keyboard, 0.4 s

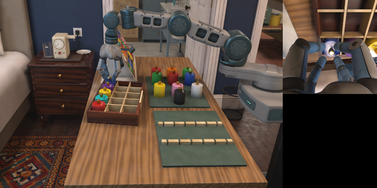R -135 493 1237, -5 100 0, -77 -4 -64, 35, tips 0 -27 157, 26 0 157, 0 27 157, -26 0 157. Base. Camera 585, 1 43 90, 100 -2 0

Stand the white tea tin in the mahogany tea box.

> d25 r24 s2 q5 x1 index 1 0 0
